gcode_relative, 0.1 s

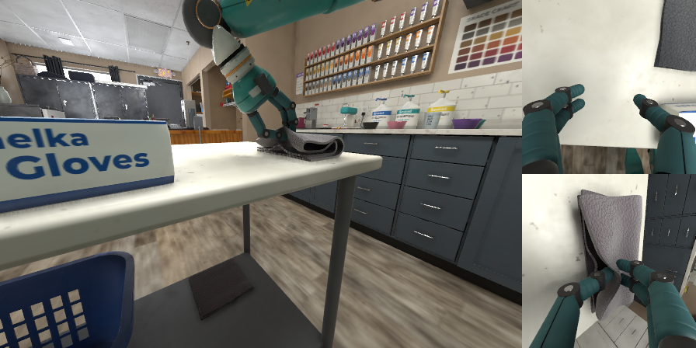R 470 -320 895, -1 -67 -75, -2 -75 67, 2, tips 0 -1 144, 12 18 147, -12 18 146. L 499 290 972, 30 0 -95, 1 -100 0, 70, tips 0 44 146, 12 -42 147, -12 -43 147. Head -34 14. Camera 166 -53 907, 80 -55 -25, -56 -83 0

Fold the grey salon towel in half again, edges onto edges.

T1 G91 G1 X0.0 Y0.0 Z0.0 A0.0 B0.0 C0.0 S0.0
T2 G91 G1 X0.0 Y0.0 Z0.0 A0.0 B0.0 C0.0 S69.7
